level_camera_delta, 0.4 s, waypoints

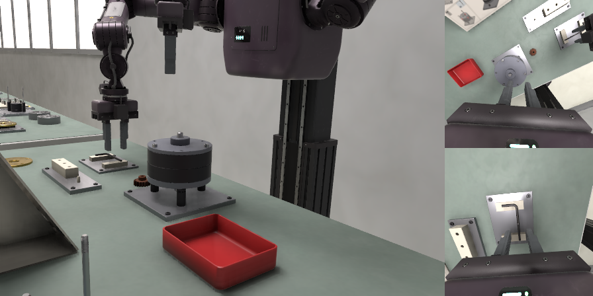R -277 236 1031, -1 100 0, 77 1 64, 33. L -105 21 815, 0 100 0, -11 0 99, 25. Base. Camera 293, 1 22 98, 100 -4 0

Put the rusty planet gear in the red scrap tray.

R499476501500500500510 L489509510500518500500 B500500500
